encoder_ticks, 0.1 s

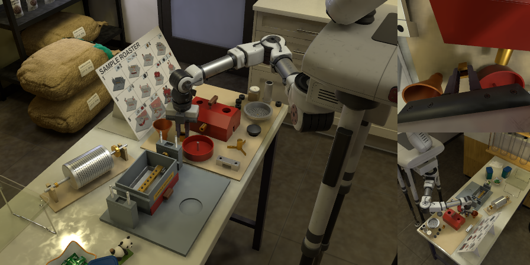R joints 52 95 -94 117 -87 84 132, 673 53 36, 0 1 -100, -92 -39 0, 20. Torso joints 685. Base. Camera -4 982 947, 43 -66 -62, -84 -55 0
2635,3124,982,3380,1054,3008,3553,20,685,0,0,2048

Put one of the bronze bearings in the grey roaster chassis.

2636,3127,986,3379,1058,3010,3552,0,685,0,0,2048
